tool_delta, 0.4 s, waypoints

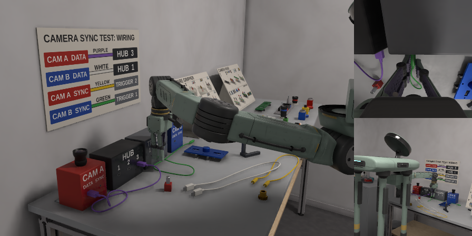R -62 412 1086, -3 100 2, 46 0 89, 11. Base. Camera 1330, 0 25 97, 100 0 0

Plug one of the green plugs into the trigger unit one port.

R511501500500500500490 B500500500
